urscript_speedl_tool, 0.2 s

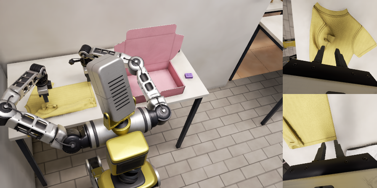R -219 1135 1044, 0 100 0, -33 0 95, 27. L -422 1113 856, 0 100 0, -32 0 95, 34. Base. Camera 1196, 7 77 64, 100 -9 0

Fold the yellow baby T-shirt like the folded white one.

speedl(in_tool([0.000, 0.000, 0.000, 0.00, 0.00, 0.00]), a=5) # right
rq_move(192) # right
speedl(in_tool([-0.001, -0.016, 0.018, -0.27, 0.00, 0.00]), a=5) # left
rq_move(177) # left
set_base([0.000, 0.000, 0.00])
